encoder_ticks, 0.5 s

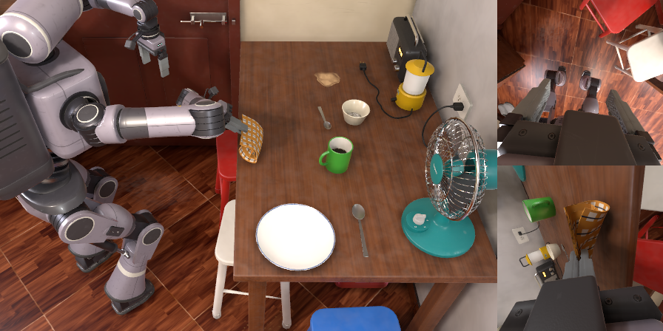R joints 103 51 -128 120 -145 91 36, 477 -363 96, 57 -58 -58, -42 41 -81, 5. L joints 100 7 -85 88 100 -96 82, 403 -11 205, 0 0 -100, 0 -100 0, 94. Torso joints 304. Camera -295 -1172 1166, 47 47 -75, 71 -70 0
3220,2623,588,3418,396,3082,2457,5,3188,2130,1077,3049,3185,953,2978,94,304

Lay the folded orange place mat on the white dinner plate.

3237,2643,593,3418,411,3067,2430,4,3188,2130,1077,3049,3186,953,2978,94,304
